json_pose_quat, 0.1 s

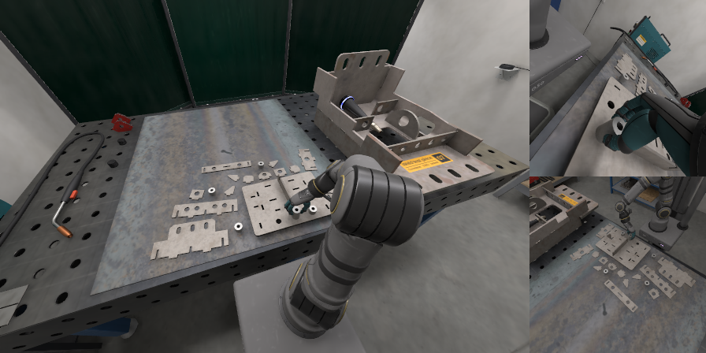R 317 -86 61, 0 0 -100, 25 97 0, 24, tips 13 22 104, 17 58 105, 3 59 105. Base. Camera 15 134 628, 65 -21 -73, -30 -95 0
{"arm": {"position": [0.317, -0.086, 0.061], "rotation": [0.001, 0.125, 0.992, -0.001], "gripper": 0.024, "thumb": [0.013, 0.022, 0.104], "index": [0.017, 0.058, 0.105], "middle": [0.003, 0.059, 0.105]}, "base": [0.000, 0.000, 0.000]}

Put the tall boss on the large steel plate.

{"arm": {"position": [0.318, -0.086, 0.069], "gripper": 0.009, "thumb": [0.013, 0.031, 0.102], "index": [0.017, 0.052, 0.104], "middle": [0.003, 0.057, 0.104]}}
